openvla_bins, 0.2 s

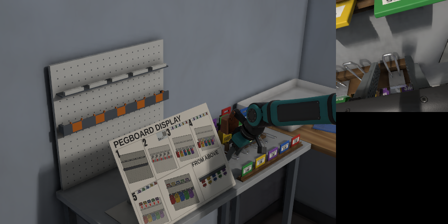R 242 157 1679, -34 66 67, -72 27 -64, 44. Camera 1672, 0 -92 -40

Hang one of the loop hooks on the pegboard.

128 129 129 128 128 128 103
